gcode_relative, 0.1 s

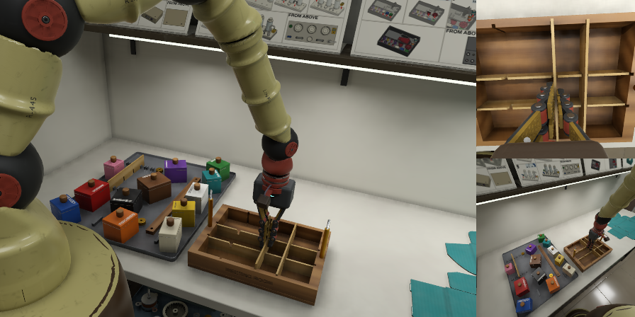R 575 -79 927, 1 1 -100, 42 -91 -1, 3. Base. Camera -55 -549 1545, 65 61 -45, 71 -70 6

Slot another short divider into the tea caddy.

G91 G1 X-0.2 Y-0.2 Z-2.2 A0.0 B0.0 C0.0 S0.0
